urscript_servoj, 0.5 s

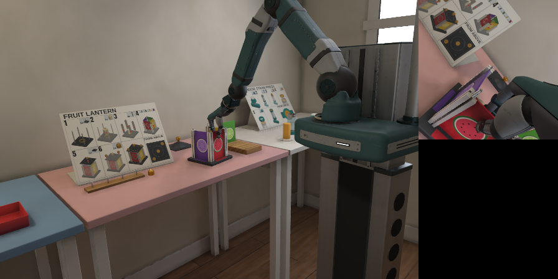R joints 79 32 120 -13 -9, 170 -526 123, -8 -9 -99, 31 -95 6, 0, tips 15 38 125, 22 52 126, 4 53 125. Torso joints 691. Base. Camera 870 633 437, -48 -84 -24, -86 50 -4
servoj([1.3832, 0.5665, 2.0881, -0.2229, -0.1567])
rq_move(255)
set_thumb([0.015, 0.038, 0.125])
set_index([0.022, 0.052, 0.126])
set_middle([0.004, 0.053, 0.125])
set_torso([0.691])
set_base([0.000, 0.000, 0.0000])

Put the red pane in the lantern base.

servoj([1.3841, 0.5678, 2.0875, -0.2229, -0.1573])
rq_move(224)
set_thumb([0.015, 0.030, 0.124])
set_index([0.022, 0.062, 0.126])
set_middle([0.004, 0.061, 0.125])
